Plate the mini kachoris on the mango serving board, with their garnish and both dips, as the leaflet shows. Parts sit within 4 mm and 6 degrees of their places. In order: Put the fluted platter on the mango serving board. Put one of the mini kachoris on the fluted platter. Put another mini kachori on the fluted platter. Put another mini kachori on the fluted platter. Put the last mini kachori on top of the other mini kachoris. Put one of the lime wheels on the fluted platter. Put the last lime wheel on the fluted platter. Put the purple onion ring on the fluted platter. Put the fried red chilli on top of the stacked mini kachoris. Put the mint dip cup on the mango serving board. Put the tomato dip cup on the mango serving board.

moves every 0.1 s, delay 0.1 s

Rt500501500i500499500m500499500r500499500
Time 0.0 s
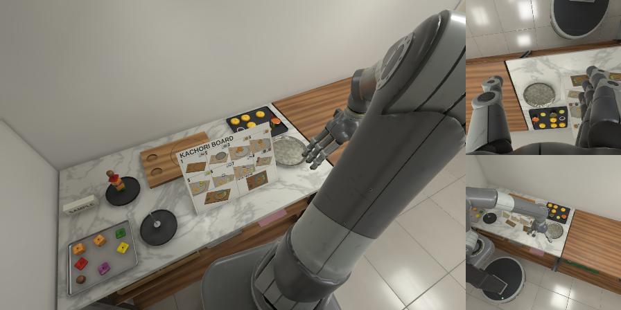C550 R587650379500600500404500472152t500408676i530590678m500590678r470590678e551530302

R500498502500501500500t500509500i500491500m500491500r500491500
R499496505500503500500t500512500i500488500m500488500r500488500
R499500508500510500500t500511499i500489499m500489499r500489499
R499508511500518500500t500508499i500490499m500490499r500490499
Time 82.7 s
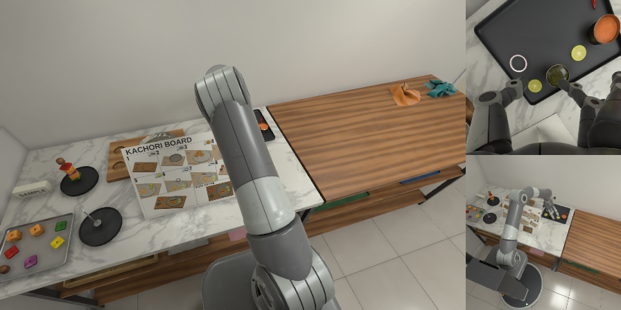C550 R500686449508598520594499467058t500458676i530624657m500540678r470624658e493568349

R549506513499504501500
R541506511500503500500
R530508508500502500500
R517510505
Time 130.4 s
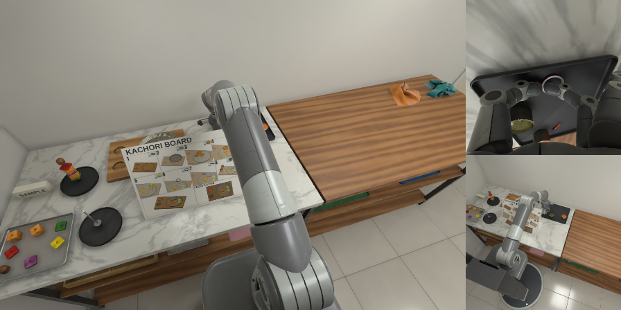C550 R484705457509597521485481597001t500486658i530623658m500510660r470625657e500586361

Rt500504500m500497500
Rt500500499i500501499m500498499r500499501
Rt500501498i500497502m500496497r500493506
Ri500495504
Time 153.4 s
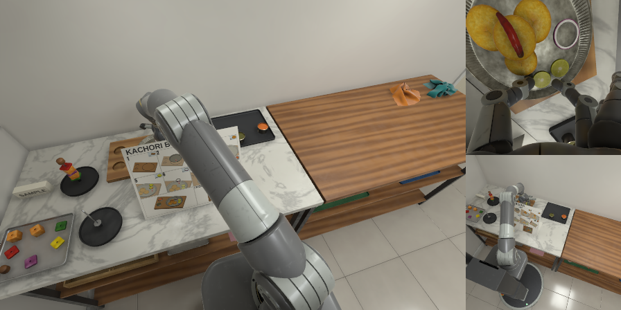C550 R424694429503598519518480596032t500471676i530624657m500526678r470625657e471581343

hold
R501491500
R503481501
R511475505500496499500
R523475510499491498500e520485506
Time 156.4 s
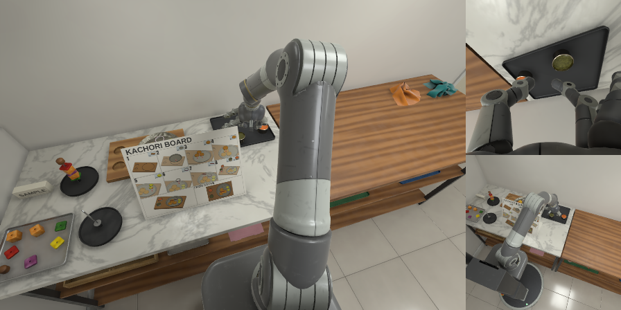C550 R518676444504594534401500512032t500471676i530624657m500526678r470625657e531552343

R499500505 B495500500
R498500506 B493500500
R497500508 B492500500
R497500509 B491500500
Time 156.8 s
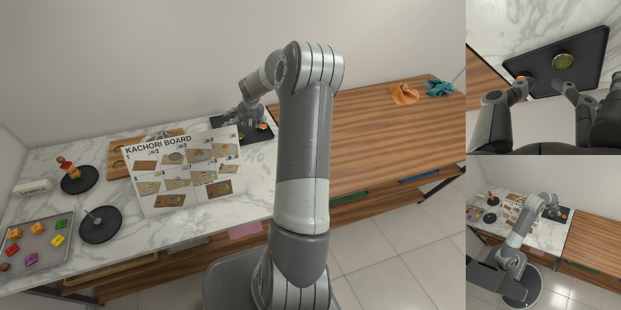C550 R518676447504594534401500512032t500471676i530624657m500526678r470625657e531553345

R497499510 B489500500
R497500511 B488500500
R496499513 B487500500
R496500514 B486500500
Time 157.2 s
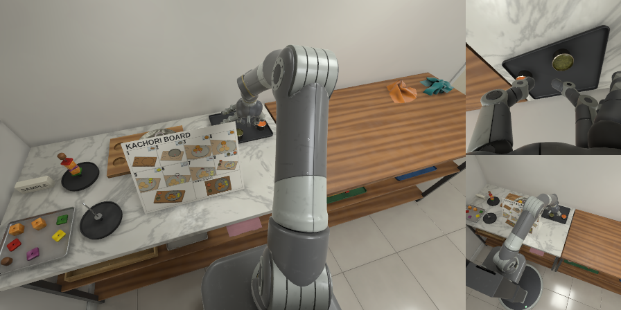C550 R516676452504594534401500512032t500471676i530624657m500526678r470625657e530556348

R496500514 B485500500
R496499514 B485500500
R495500515 B484500500
R495500516 B484500500
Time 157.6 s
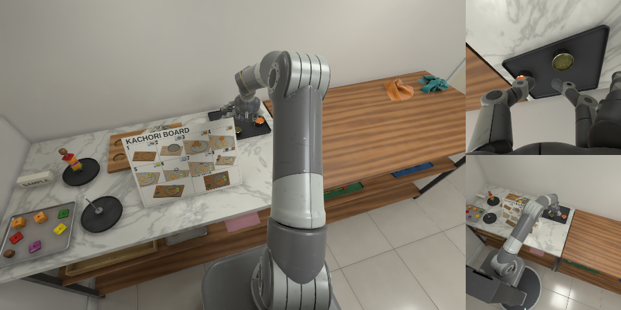C550 R514676458504594534401500512032t500471676i530624657m500526678r470625657e529561352

R495500516 B484500500
R495500516 B484500500
R496500515 B484500500
R496499515 B485500500
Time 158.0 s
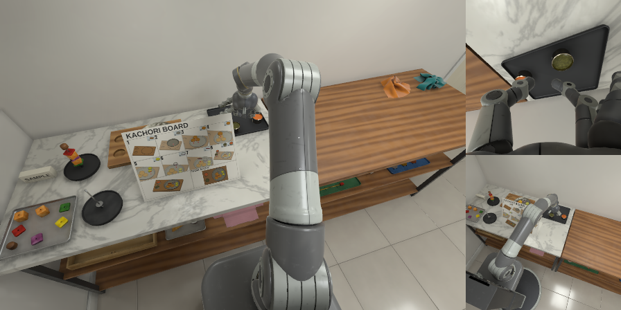C550 R512676465504594534401500512032t500471676i530624657m500526678r470625657e528566356

R496500514 B485500500
R496501514 B486500500
R496500512 B487500500
R497499511 B488500500
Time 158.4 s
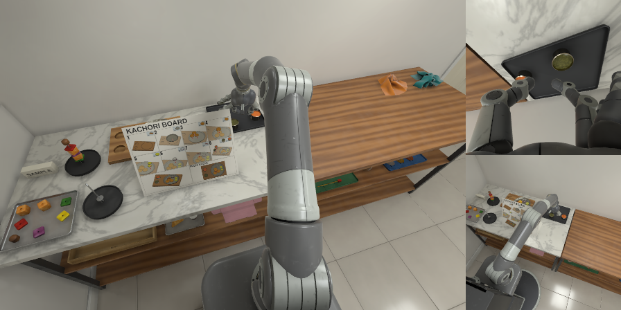C550 R510676472504594534401500512032t500471676i530624657m500526678r470625657e526572360

R497500510 B489500500
R498500509 B491500500
R498500508 B492500500
R498500507 B493500500
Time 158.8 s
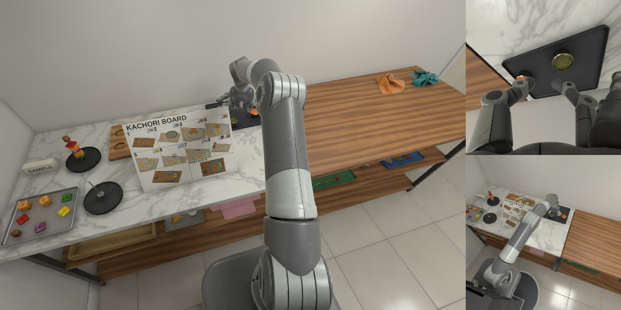C550 R509676476504594534401500512032t500471676i530624657m500526678r470625657e525577362

R498500504 B495500500
R499500503 B497500500
hold
R501500499
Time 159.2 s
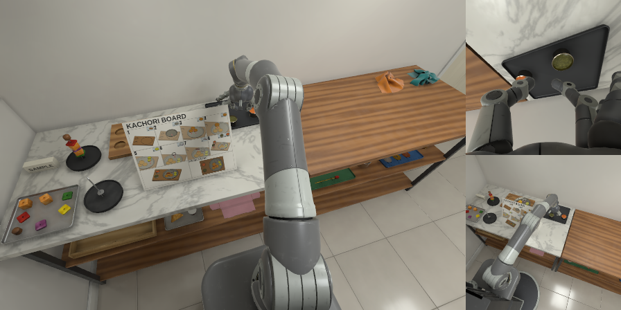C550 R509676478504594534401500512032t500471676i530624657m500526678r470625657e524579363

R502499498 B500500501
R502500499 B500500502
R502500500 B500500504
R502500500 B500500505
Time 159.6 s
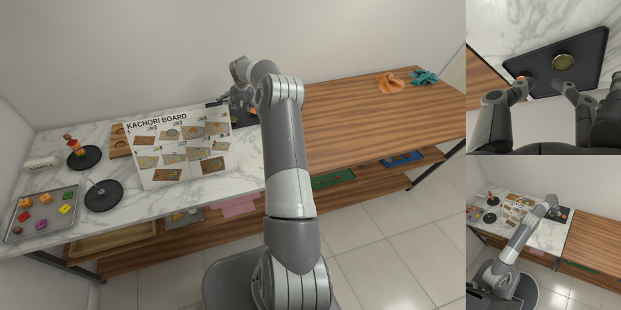C550 R509676477504594534401500512032t500471676i530624657m500526678r470625657e525579362

R504499500 B500500506
R506499501500501500500 B500500507
R508500501 B500500508
R510500501500501500500 B500500509
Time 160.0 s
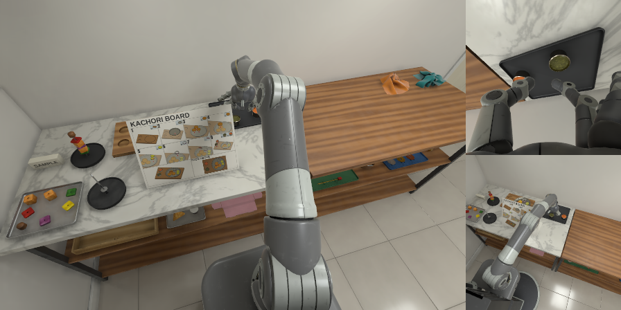C550 R511676478505594534401500513032t500471676i530624657m500526678r470625657e526579362

R512500501500502500500 B500500510
R513500501500502500500 B500500511
R513500500500502500500 B500500512
R515500500500502500500 B500500513
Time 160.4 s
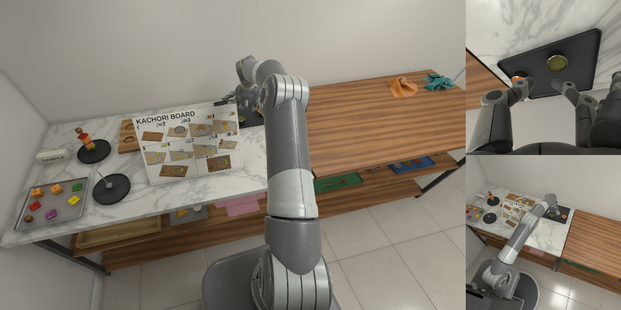C550 R517676478505594534401500515032t500471676i530624657m500526678r470625657e528579362

R517499501500502500500 B500500514
R519500501500502500500 B500500515
R520500501500503500500 B500500516
R521500500500503500500 B500500516
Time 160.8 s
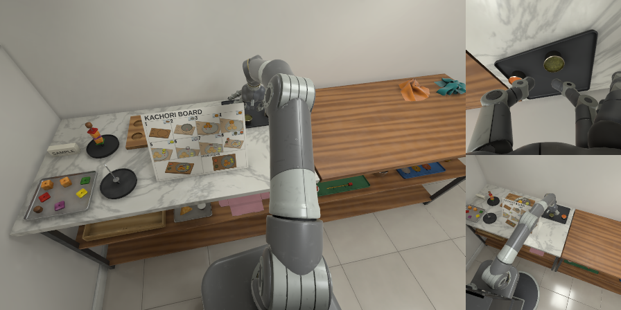C550 R524676478506594534402500519032t500471676i530624657m500526678r470625657e531579362

R522500500500503500500 B500500517
R523500500500503500500 B500500518
R523500500500503500500 B500500519
R525500499500503500500 B500500520
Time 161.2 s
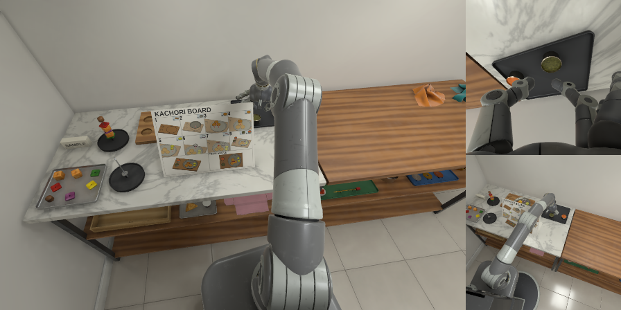C550 R534676478508594533403500523032t500471676i530624657m500526678r470625657e535579362

R527500499500504500500 B500500521
R528500498500504500500 B500500521
R529500498500504500500 B500500521
R531499497500504500500 B500500522
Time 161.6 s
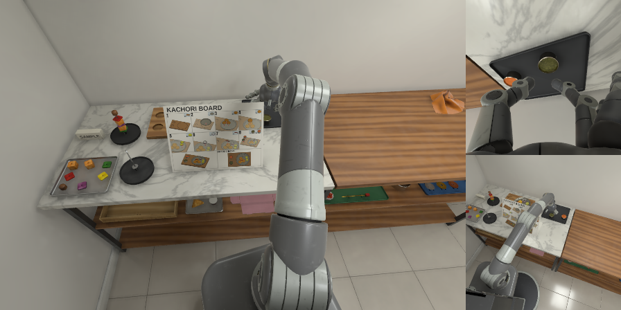C550 R547676478509594533404500529032t500471676i530624657m500526678r470625657e540579361

R531500497500504500500 B500500522
R530500497500504500500 B500500523
R531500496500504500500 B500500523
R532500495500504499500 B500500524
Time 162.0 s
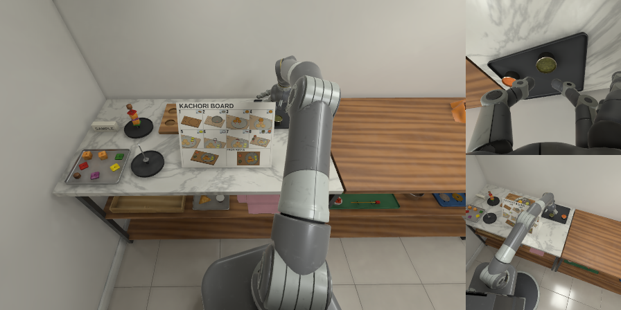C550 R560676476511594532406499535032t500471676i530624657m500526678r470625657e546580361

R534500494500504499500 B500500524
R533500494500505500500 B500500524
R534500493500505500500 B500500524
R533500492500504500500 B500500525
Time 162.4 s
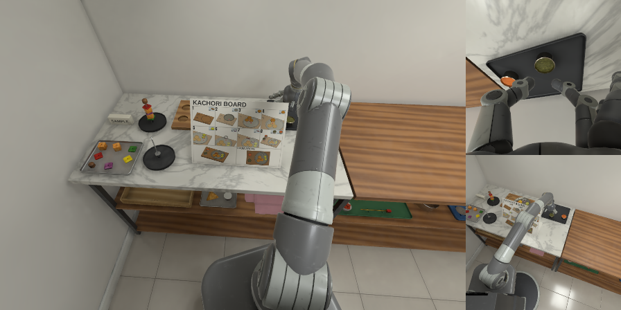C550 R575676474514594531409500541032t500471676i530624657m500526678r470625657e552580359

R533500492500505500500 B500500525
R534500492500505500500 B500500524
R534500490500504500500 B500500524
R535499489500505500500 B500500525
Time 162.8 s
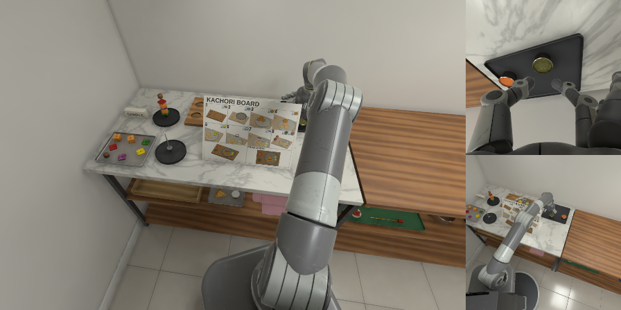C550 R591676470516594530412500547032t500471676i530624657m500526678r470625657e558581358

R533499490500505500500 B500500525
R532500489500505500500 B500500524
R533500488500505500500 B500500524
R533499487500504500500e516502493 B500500523
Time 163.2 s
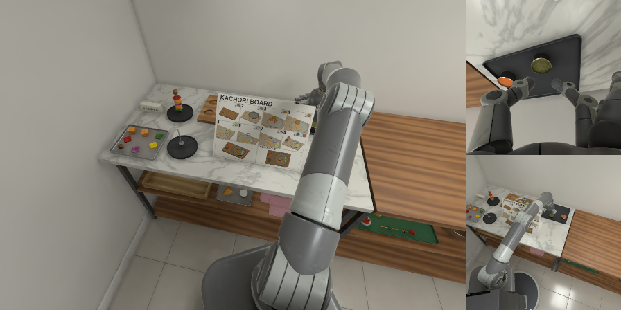C550 R605676465518594529416500554032t500471676i530624657m500526678r470625657e564582355

R532500487500504500500e516503493 B500500523
R532500487500505499500e514502494 B500500523
R530500487500505499500e512502495 B500500523
R529500487500504500500e511502495 B500500522
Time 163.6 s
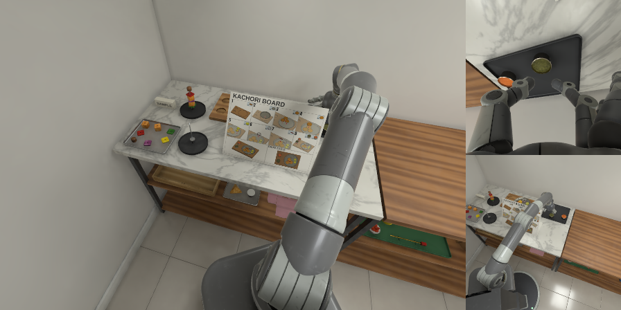C550 R620676459520594528420500560032t500471676i530624657m500526678r470625657e570582352

R529500486500504500500e512502495 B500500521
R529500485500504500500 B500500521
R527500485500504500500 B500500520
R526499486500504500500 B500500519
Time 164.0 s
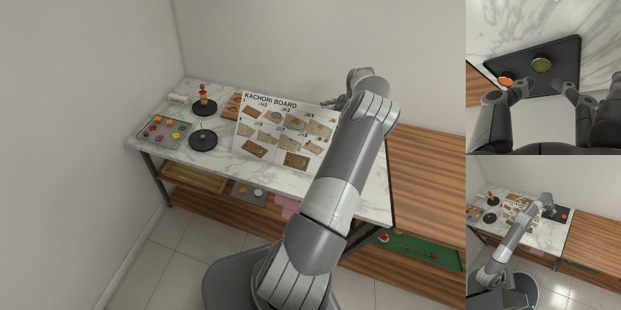C550 R633676453522594526424500565032t500471676i530624657m500526678r470625657e576583350

R525500486500504500500 B500500519
R524500486500504500500 B500500519
R523499486500504500500 B500500518
R523499486500503500500 B500500516
